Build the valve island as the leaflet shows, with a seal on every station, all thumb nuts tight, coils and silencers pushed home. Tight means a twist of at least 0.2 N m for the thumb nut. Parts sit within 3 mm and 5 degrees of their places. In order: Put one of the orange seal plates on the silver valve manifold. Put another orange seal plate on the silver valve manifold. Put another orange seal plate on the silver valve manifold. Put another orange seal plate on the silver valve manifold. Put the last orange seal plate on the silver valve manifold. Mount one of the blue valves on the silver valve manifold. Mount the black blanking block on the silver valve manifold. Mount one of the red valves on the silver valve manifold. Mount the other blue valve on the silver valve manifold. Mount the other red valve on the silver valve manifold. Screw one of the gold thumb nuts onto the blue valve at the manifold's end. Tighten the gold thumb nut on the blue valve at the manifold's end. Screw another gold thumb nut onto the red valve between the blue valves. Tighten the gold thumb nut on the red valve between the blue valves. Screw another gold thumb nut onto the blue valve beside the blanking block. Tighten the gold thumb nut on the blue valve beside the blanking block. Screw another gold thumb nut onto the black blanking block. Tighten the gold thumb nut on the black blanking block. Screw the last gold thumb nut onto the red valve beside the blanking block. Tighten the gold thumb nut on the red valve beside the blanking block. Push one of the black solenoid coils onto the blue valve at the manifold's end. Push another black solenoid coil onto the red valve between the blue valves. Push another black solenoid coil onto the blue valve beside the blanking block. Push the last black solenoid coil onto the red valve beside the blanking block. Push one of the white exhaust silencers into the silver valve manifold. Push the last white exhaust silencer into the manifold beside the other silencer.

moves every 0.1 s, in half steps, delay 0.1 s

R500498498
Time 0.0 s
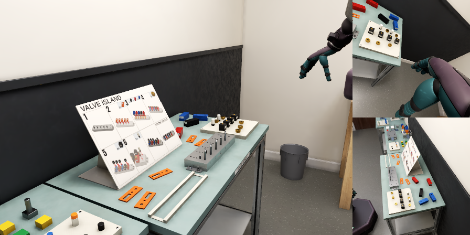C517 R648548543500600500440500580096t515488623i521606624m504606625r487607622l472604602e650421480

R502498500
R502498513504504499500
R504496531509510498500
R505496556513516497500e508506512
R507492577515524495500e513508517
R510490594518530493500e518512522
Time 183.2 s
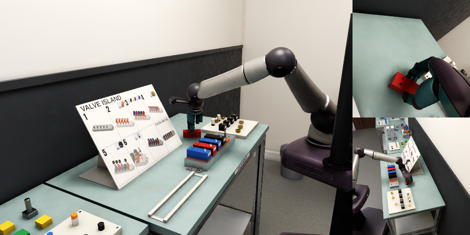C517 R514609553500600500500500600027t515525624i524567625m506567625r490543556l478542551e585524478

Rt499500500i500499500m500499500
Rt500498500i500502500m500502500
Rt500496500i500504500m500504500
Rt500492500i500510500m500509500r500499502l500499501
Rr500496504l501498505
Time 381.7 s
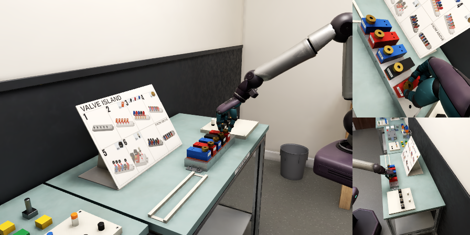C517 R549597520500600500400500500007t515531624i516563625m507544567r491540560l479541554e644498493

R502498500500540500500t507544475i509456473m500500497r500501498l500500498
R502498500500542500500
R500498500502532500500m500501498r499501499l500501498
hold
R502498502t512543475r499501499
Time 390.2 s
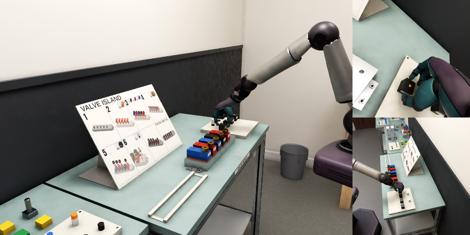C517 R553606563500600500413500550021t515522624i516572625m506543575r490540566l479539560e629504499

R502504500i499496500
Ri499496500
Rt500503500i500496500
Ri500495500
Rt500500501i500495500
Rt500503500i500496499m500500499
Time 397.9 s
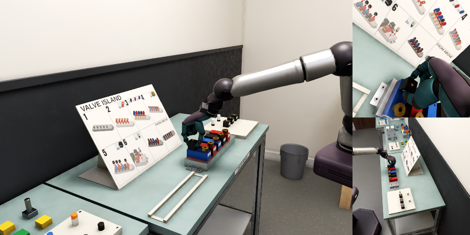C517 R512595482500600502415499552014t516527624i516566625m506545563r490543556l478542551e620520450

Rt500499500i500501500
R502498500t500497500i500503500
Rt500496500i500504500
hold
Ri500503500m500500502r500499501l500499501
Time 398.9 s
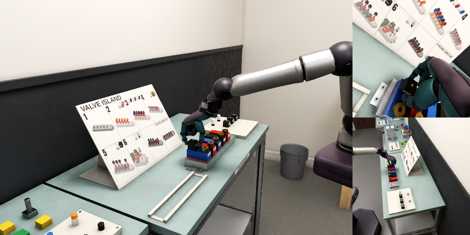C517 R512595482501600502415499552023t515520624i515573625m506544570r490541561l479540555e620520450

R504484501m500500502l500500504
R502472500m500500501
R502462498m500500501
R502466500r500500501
R504478503
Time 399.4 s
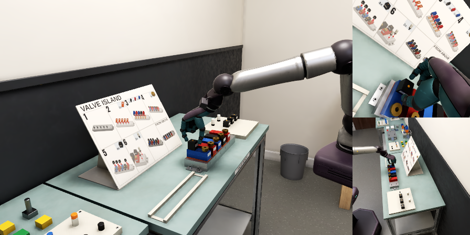C517 R512591482500600502415499552024t515520625i515573625m506543574r490540565l478539560e621518450

R509488514
R518494530t500499500i500502500
R533498560
R548498587e520468535
R559498612t500499500e523460548
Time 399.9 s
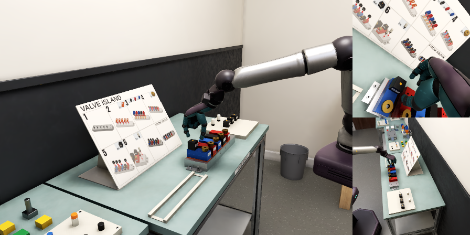C517 R516589489501600502415499552025t515519625i515575625m506543574r490540566l478539560e623515454

R565498623498498502500e525458558
R568500628e526460564
R569500630e526462571
R569498630
R570498628
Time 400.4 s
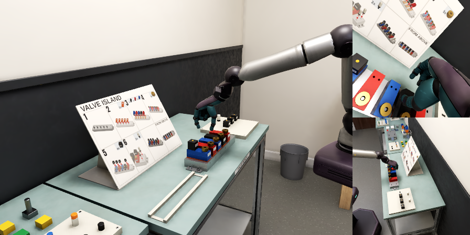C517 R527589512500600501414500551026t515518625i515575625m506543574r490540566l478539560e628508464

R569498630
R571498631
R571498631
R571498631
R570498628500498500500
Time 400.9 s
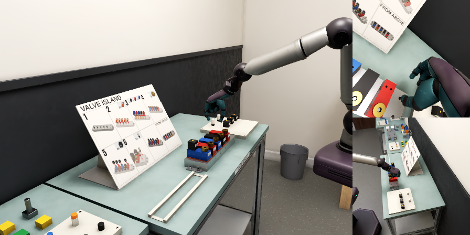C517 R540589537500600501414500551026t515518625i515575625m506543574r490540566l478539560e633502479

R570500628
R570508628e501500566
R568522628
R564540619
R557550603
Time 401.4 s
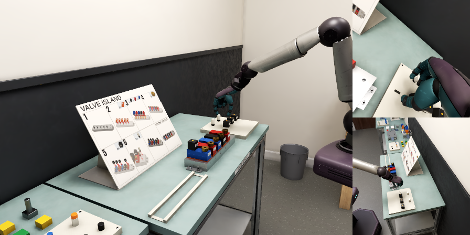C517 R554591563500600501414500550026t515518625i515575625m506543574r490540566l478539560e634501492

R542546576500500502500
R529534547
R516518524
hold
R504502503500500500500
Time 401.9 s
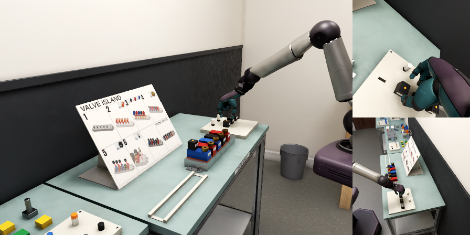C517 R560599575500600500413500550026t515518625i515575625m506543574r490540566l478539560e633503503

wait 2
R502500498
R502504500
R502514500
R504526501
R504532499
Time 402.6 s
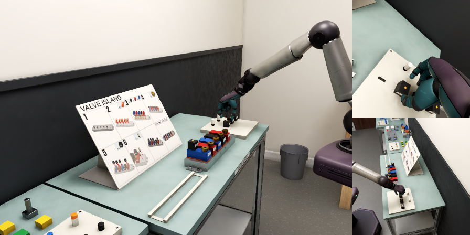C517 R560600576500600500414500550026t515518625i515575625m506543574r490540566l478539560e632504504

R502534498t500506500i500496500
R502528498
R502518500i500496500
R502510500t500505500i500496500
Rt500504500i500496500
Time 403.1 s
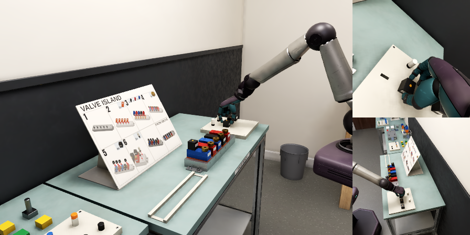C517 R560606576500600500414500550019t515524625i515572625m506543574r490540566l478539560e631505506

R502500498t500505500i500496500
Rt499500500i500496500
Rt500504499i500497499
Rt501510497i501491498m500500498r500500498l501500498
Rt502517495i502486496m500500497r500500497
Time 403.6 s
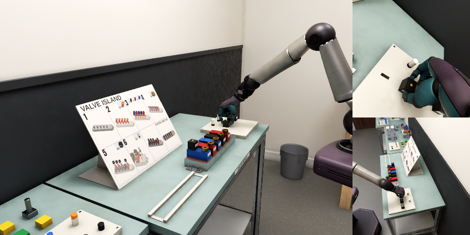C517 R560606576500600500414500550015t515526625i515569625m506543574r490540566l478539560e631505507

Rt502517495i502484496m500500497l501500497
Ri502483495m500500497r500500497
Rm500500497r500500497l501500497
R502496500m500500497r500500497
R502490500m500500497r500500497l500500498
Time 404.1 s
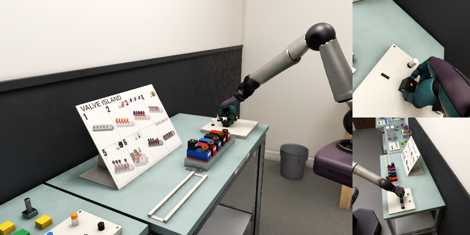C517 R560606575500600500414500550012t515528624i515568625m506544569r490540561l479539556e631505507

R502476500m500500497r500500497l500500498
R502456498
R500434492m500500497r500501498l500501498
R492418480
R481418455e515484446
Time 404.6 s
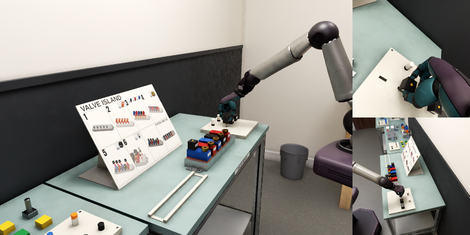C517 R560598575500600500414500550012t515528624i515568625m506544564r490540558l479540552e633503503

R466428426m500501498r499501499l500501499
R453450399
R442470382
R438486373r500501499l500501499
R437494369
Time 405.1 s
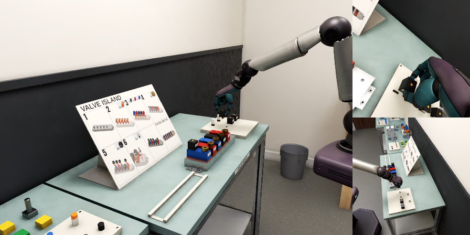C517 R551588559500600500414500550013t515528624i515568625m506545563r490541557l478541551e635501493

R437498367
R437498367
R435498366e482514429
R435496366e478518426
R437498367e477524424
